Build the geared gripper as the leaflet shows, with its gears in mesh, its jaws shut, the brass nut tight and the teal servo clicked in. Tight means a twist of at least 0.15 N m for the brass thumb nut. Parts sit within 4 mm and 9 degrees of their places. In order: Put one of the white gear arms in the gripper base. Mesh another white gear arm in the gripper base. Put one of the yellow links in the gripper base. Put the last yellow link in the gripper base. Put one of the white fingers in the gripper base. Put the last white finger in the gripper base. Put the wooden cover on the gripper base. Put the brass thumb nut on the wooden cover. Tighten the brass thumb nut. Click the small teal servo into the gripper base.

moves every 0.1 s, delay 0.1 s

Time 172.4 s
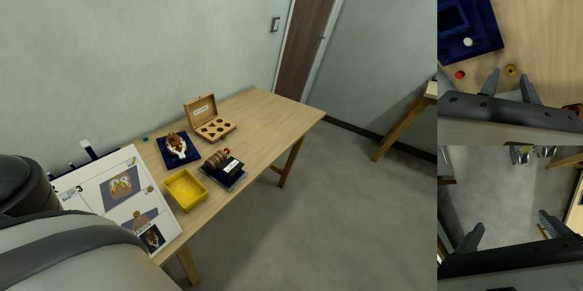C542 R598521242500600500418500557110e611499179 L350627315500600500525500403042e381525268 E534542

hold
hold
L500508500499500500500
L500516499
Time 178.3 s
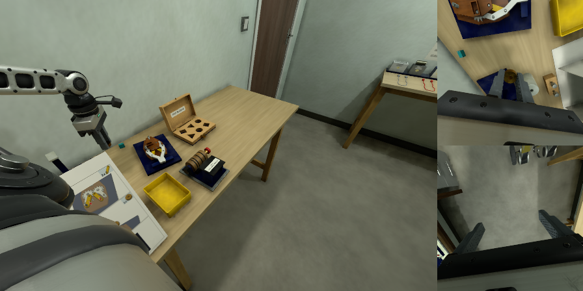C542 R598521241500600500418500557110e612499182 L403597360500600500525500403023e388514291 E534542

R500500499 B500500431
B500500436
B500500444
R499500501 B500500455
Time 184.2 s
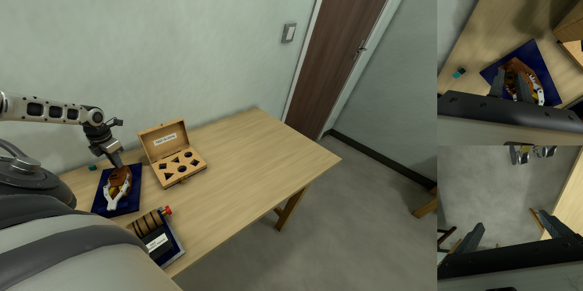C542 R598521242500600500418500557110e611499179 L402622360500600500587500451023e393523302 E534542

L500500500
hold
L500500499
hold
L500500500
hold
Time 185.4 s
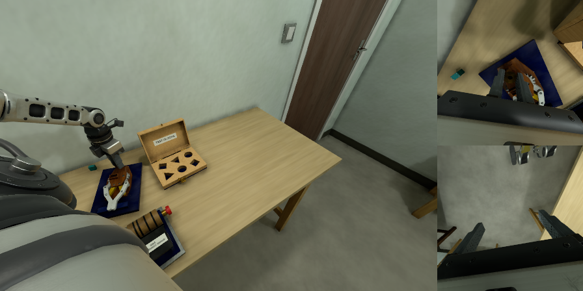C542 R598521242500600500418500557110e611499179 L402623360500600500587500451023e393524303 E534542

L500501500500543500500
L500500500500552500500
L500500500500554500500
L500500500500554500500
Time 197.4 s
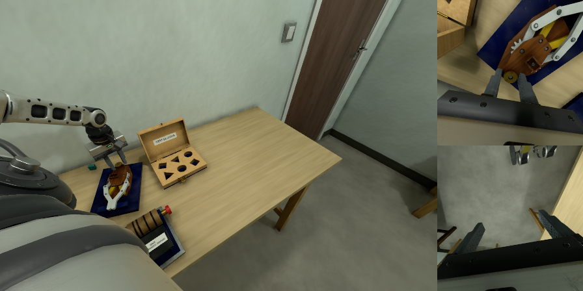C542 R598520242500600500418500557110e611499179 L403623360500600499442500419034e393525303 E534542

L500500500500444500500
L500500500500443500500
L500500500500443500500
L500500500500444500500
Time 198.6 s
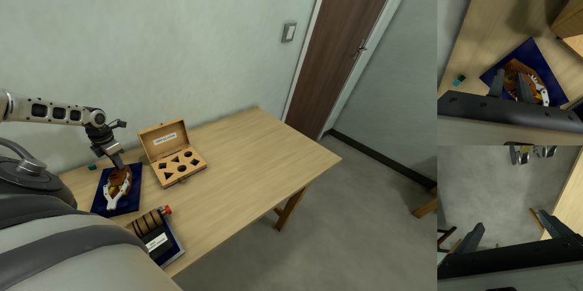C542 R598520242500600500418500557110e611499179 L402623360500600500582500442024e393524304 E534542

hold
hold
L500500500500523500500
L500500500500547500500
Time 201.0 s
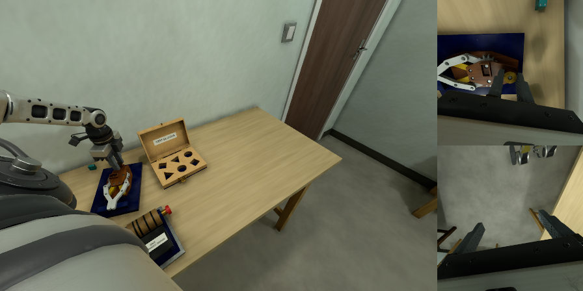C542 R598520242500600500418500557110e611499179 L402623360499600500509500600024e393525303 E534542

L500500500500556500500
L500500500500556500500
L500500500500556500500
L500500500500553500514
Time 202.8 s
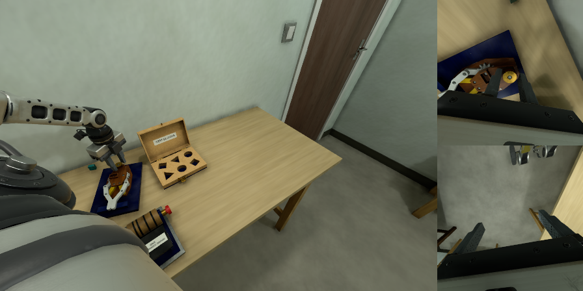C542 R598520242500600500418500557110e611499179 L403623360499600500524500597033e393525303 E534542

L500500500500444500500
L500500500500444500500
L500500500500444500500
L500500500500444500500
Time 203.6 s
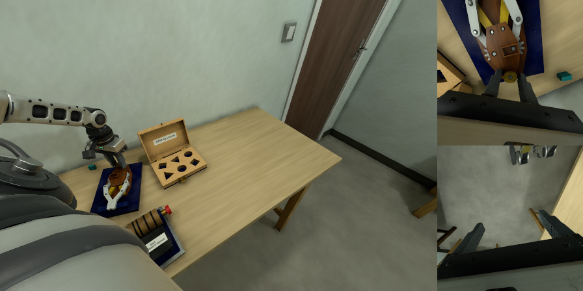C542 R598520242500600500418500557110e611499179 L403624360500600500401500511033e393525303 E534542

L500501500500444500500e499503500
L500501500500444500500e498503498
L500500500500444499500
L500500499500444499500
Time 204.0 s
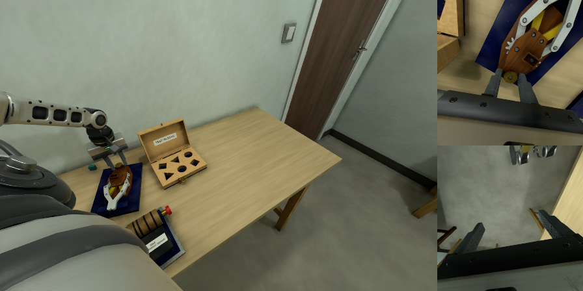C542 R598521242500600500418500557110e611499179 L403624360500600500426500432033e393526303 E534542

L500500500500444500500
L500500500500444500500
L500500500500444500500
L500500500500444500500
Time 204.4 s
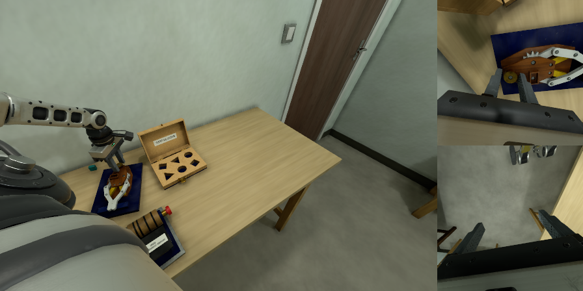C542 R598521242500600500418500557110e611499179 L403625360500600500502500400033e393526303 E534542

L500500500500444500500
L500500500500448500494
L500500500500467500500
hold
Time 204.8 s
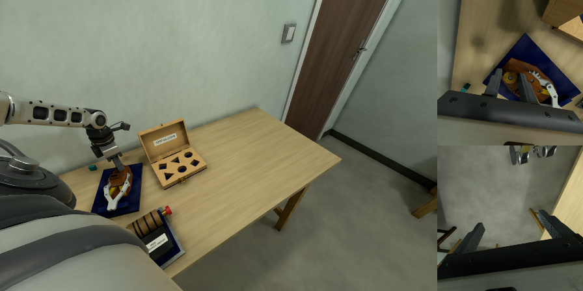C542 R598521242500600500418500557110e611499179 L402625360500600500575500434032e393526303 E534542

L500500500500498500494
hold
L500500500500501500494
hold
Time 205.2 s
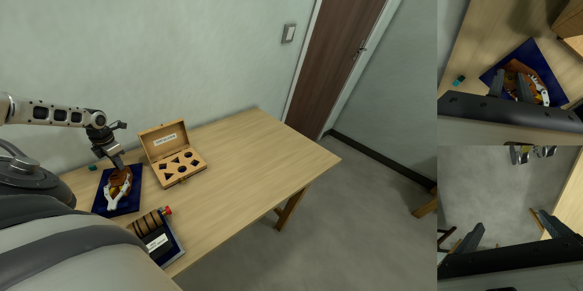C542 R598521242500600500418500557110e611499179 L402625360501600500582500443025e393526303 E534542

L500500500500500500494
hold
hold
L500500500500524500500
L500500500500548500500
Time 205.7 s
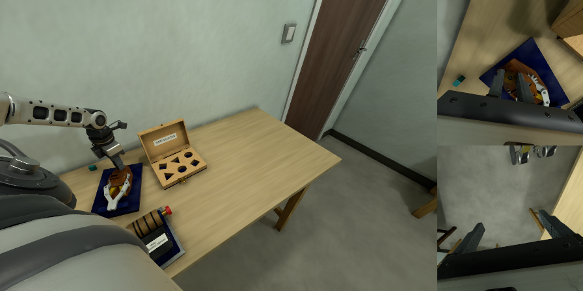C542 R598521242500600500418500557110e611499179 L402625360501600500579499438024e393526303 E534542

L500500500500555500500
L500500500500556500500
L500500500500556500500
L500500500500556500500
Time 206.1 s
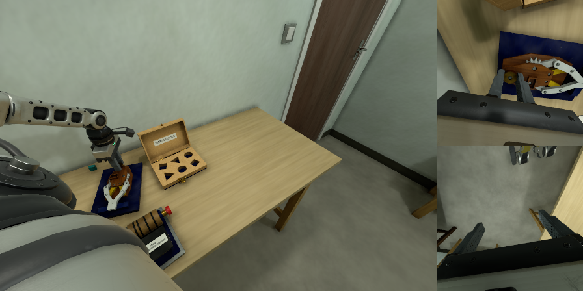C542 R598521242500600500418500557110e611499179 L403625360500600500507500400024e393526303 E534542

L500500500500556500500
L500500500500556500500
L500500500500556500500
L500500500500557500500
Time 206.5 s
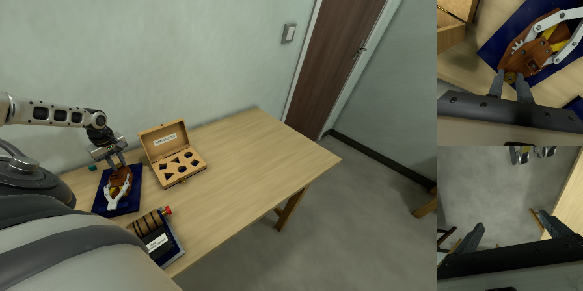C542 R598521242500600500418500557110e611499179 L403625360500600499430500429024e393526303 E534542

L500500500500557500500
L500500500500556500500
L500500500500556500500
L500500500500556500500
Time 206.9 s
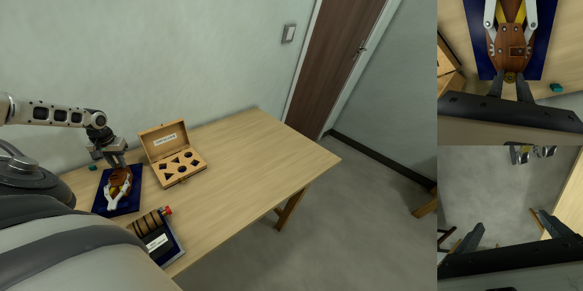C542 R598521242500600500418500557110e611499179 L403625360499600500400500506024e393526303 E534542

L500500500500556500500
L500500500500556500500
L500500500500556500500
L500500500500556500500
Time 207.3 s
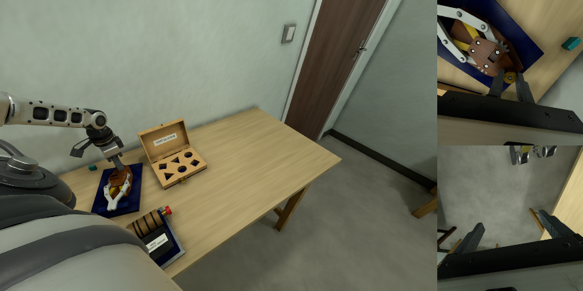C542 R598521242500600500418500557110e611499179 L403625360499600500439500579024e393526303 E534542

L501500500500557500500
L501500500500557500500
L500500500500556500500e498504498
L500500500500556500500
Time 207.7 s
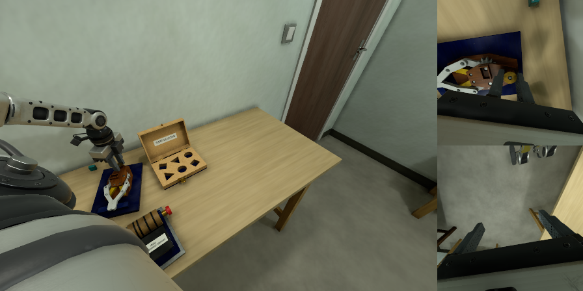C542 R598521242500600500418500557110e611499179 L402625360500600501519499598024e393526303 E534542

L500500500500556500500
L500500500500556500500
L500500500500556500500
L500500500500553500515
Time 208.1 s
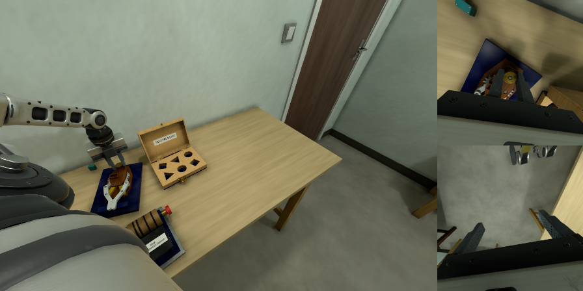C542 R598521242500600500418500557110e611499179 L402624360500600501586500550024e393526303 E534542

L500500500500533500509
L500500500500511500500
hold
hold
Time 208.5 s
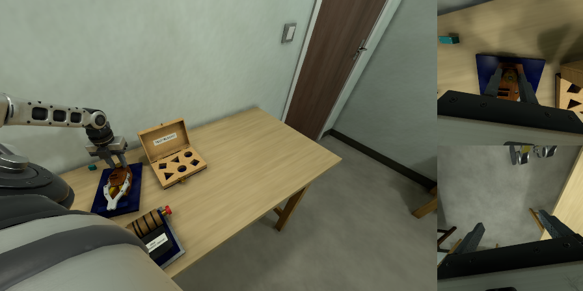C542 R598521242500600500418500557110e611499179 L402624360500600500599500513033e393526303 E534542

hold
L500500500500477500500
L500500500500453500500
L500500500500444500500
L500500500500444500500
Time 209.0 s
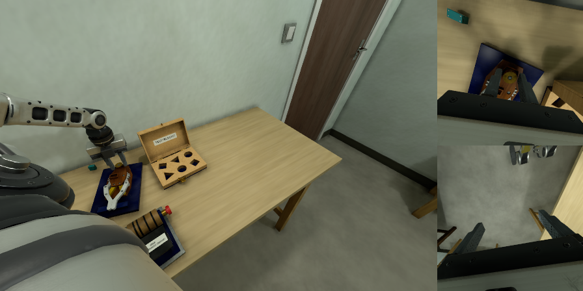C542 R598521242500600500418500557110e611499179 L402624360500600501584499555033e393526303 E534542

L500500500500444500500
L500500500500444500500
L500500500500444500500
L500499500500444500500
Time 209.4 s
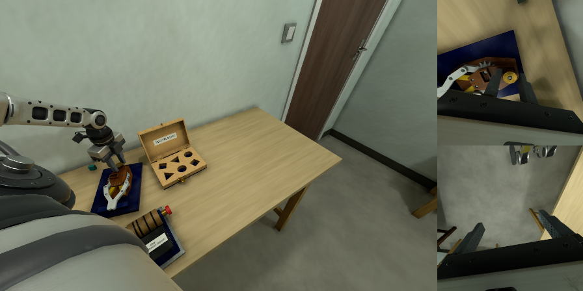C542 R598521242500600500418500557110e611499179 L402624360500600501514499599033e393526303 E534542

L500499500500443500500
L500500500500443500500
L500500500500444500500
L500500500500444500500
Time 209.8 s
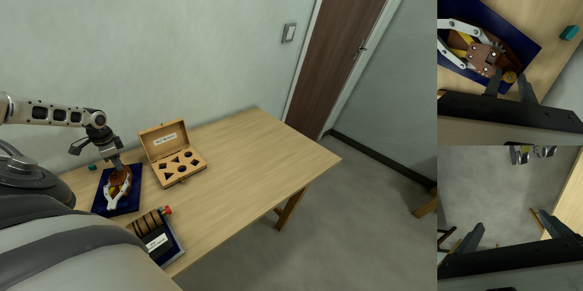C542 R598521242500600500418500557110e611499179 L403624360499600501434499575033e393526303 E534542

L500500500500444500500
L500500500500444499500
L500500500500444499500
L499500500500444500500
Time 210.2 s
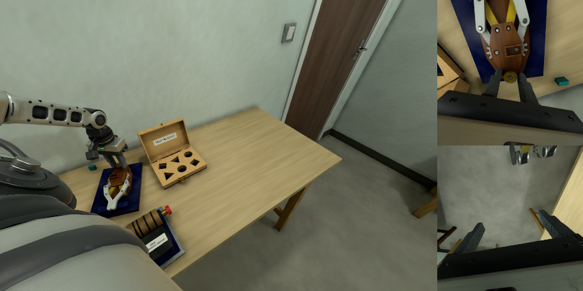C542 R598521242500600500418500557110e611499179 L403624360500600500400500500033e393525303 E534542

L500500500500444500500
L500500500500444500500
L500500500500444500500
L500500500500444500500e498502498
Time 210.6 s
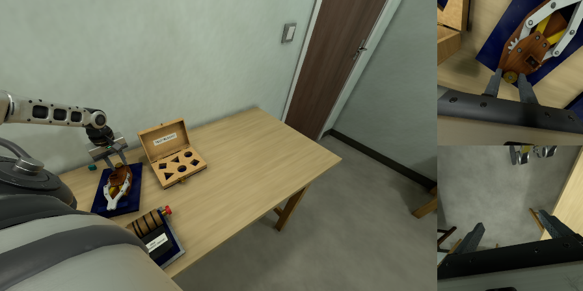C542 R598521242500600500418500557110e611499179 L403624360500600500434500425033e393525304 E534542

L500500500500444500500
L501500500500444500500
L501501499500444500500
L501500500500444500500
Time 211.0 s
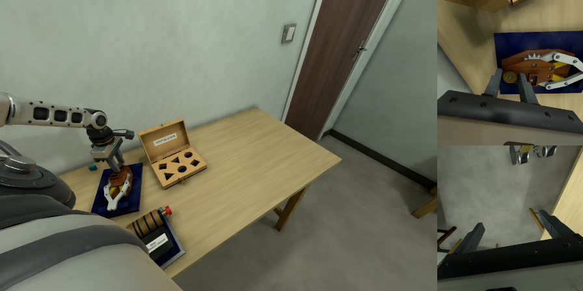C542 R598521242500600500418500557110e611499179 L403625360500600500512500401033e393526303 E534542

L500500500500443500500
L500500500500447500494
L500500500500468500500
L500500500501489500494
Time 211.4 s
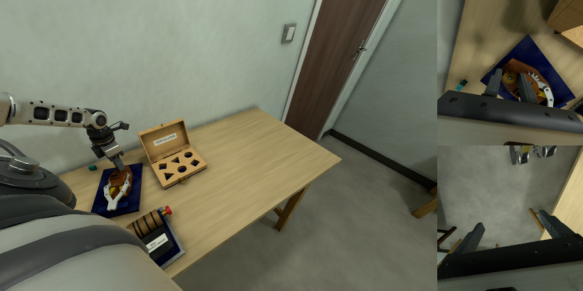C542 R598521242500600500418500557110e611499179 L403625360500600500579500439027e393526304 E534542

L500500500501498500494
hold
L500500500500500500494
hold
L500500500500501500494
hold
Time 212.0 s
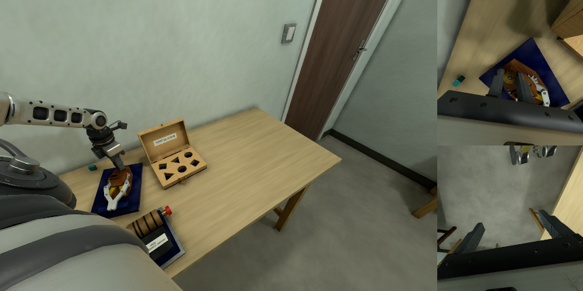C542 R598521242500600500418500557110e611499179 L403625360500600501582500442025e393526303 E534542

hold
L500500500499522500500
L500500500499545500500
L500500500500554500500
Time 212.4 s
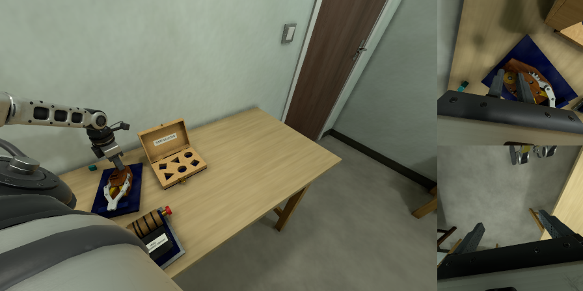C542 R598521242500600500418500557110e611499179 L403625360500600500566500425025e393526304 E534542

L500500500500554500500
L499500500500554500500
L499500500500555500500
L499500500500555500500
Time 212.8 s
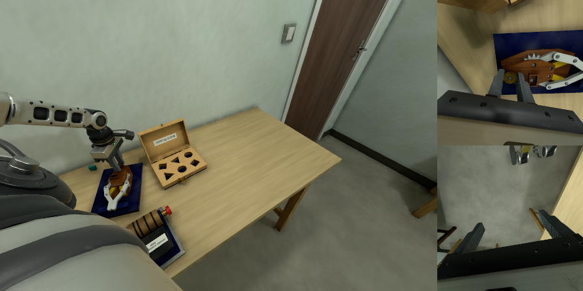C542 R598521242500600500418500557110e611499179 L403625360500600500490500401025e393526304 E534542

L499500501500554500500
L500500501500554500500
L500500501500554500500
L500500501500554500500
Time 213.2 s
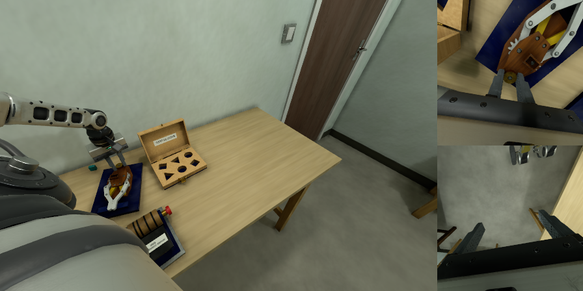C542 R598521242500600500418500557110e611499179 L403625360500600500420500440025e393526304 E534542

L500500501500554500500
L500500501500555500500
L500500501500555500500
L500500501500554500500
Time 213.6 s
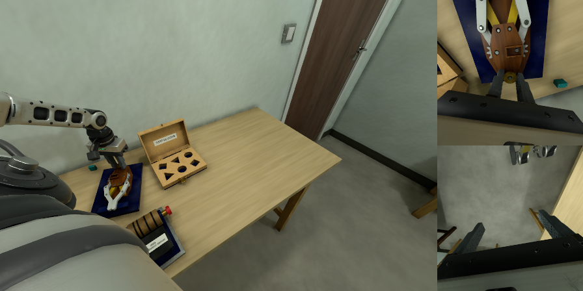C542 R598521242500600500418500557110e611499179 L403625360500600499402500518025e393526304 E534542

L500500501500554500500
L500500501500554500500
L501500500500551500500
L501500500500532500500
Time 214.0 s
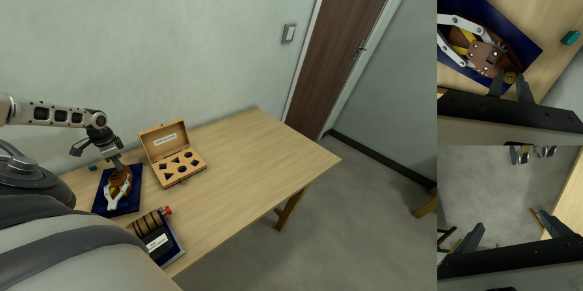C542 R598521242500600500418500557110e611499179 L402625360499600500445500584025e393526304 E534542

L500500500500512500500
hold
hold
L500501500500522500500
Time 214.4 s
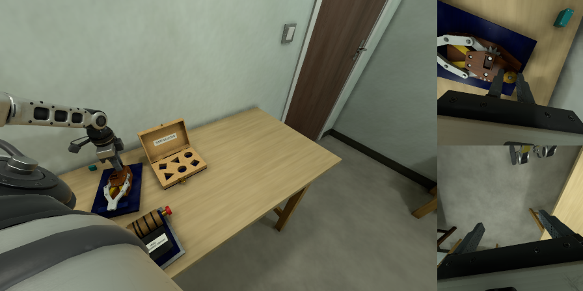C542 R598521242500600500418500557110e611499179 L402625360499600500462500593025e393526303 E534542

L500501500500540500500
L500501500500529500500
L500500500500510500500
hold
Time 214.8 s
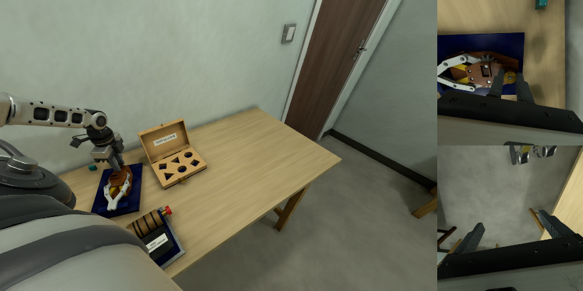C542 R598521242500600500418500557110e611499179 L402625360499600501500499600024e393526304 E534542

L500500500500500500494
L500500500500503500500
L500500500500516500500
L500501500500528500500
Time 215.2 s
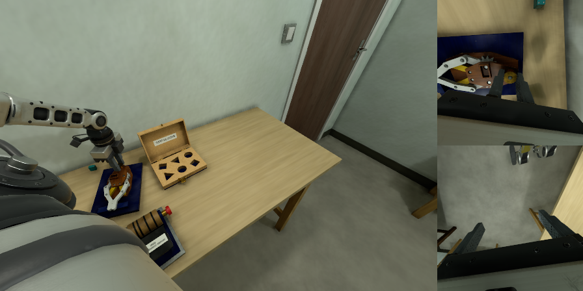C542 R598521242500600500418500557110e611499179 L402625360499600500504500600024e393526303 E534542

L500501500500522500500
hold
hold
hold
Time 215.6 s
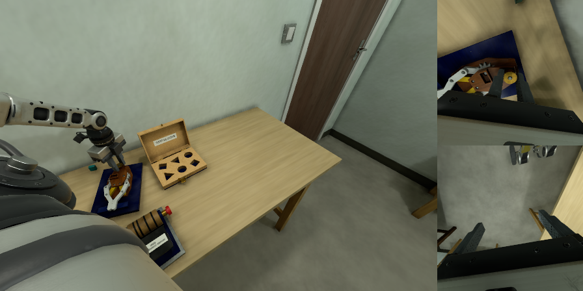C542 R598521242500600500418500557110e611499179 L402625360499600501528500596025e393526303 E534542

L501500500500501500515
L501500500500501500510
L500500500
hold
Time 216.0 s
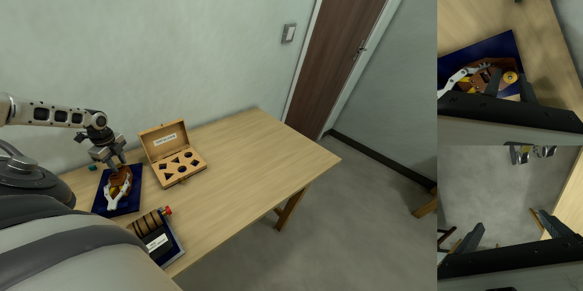C542 R598521242500600500418500557110e611499179 L403625360499600501529500596035e393526303 E534542

L500497500e498502498
L500492500
L500490500
hold
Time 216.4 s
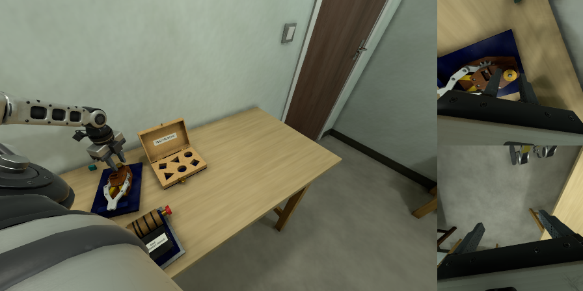C542 R598521242500600500418500557110e611499179 L403623360499600501529499596035e393526302 E534542

hold
hold
hold
L500486500500498500500
L497473501500494500500
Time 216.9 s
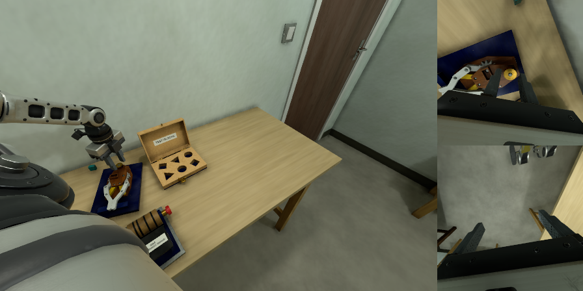C542 R598521242500600500418500557110e611499179 L403621360499600500529500596035e392525302 E534542

L486470503500480500500
L476476504500465499505
L471484504500457499500
L471492504500455500500
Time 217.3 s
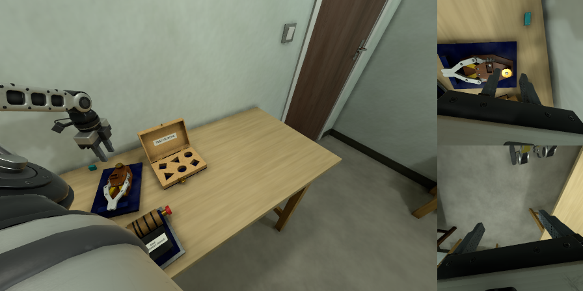C542 R598521242500600500418500557110e611499179 L395610361500600501491499600040e391520298 E534542

L472497503500455500500
L473500503500456500500
L474503503500456500500
L474505503500456500500
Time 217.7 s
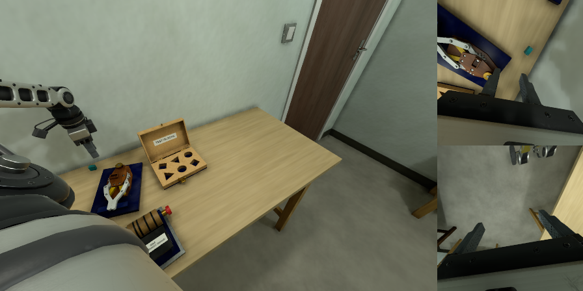C542 R598521242500600500418500557110e611499179 L383608362500600500430499571040e391520299 E534542

L474508504500456500500
L476512504500455500500
L481521503500456500500
L486529501500459500500
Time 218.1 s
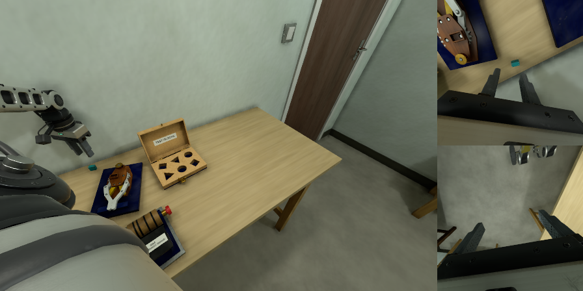C542 R598521242500600500418500557110e611499179 L373613364500600500401500511040e392525302 E534542

L493531500500470501500
L498528500500482501500
L500517500500492500500
hold
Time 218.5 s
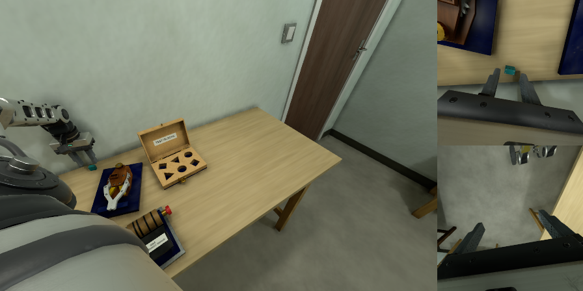C542 R598521242500600500418500557110e611499179 L370626364500600499404500472040e395534307 E534542

hold
hold
L500506501
L500512502
L501513501
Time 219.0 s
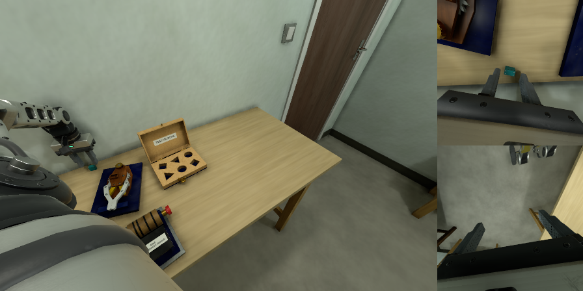C542 R598521242500600500418500557110e611499179 L370627364500600500404500472040e396536308 E534542

L500510500
hold
hold
L500500500500500500460
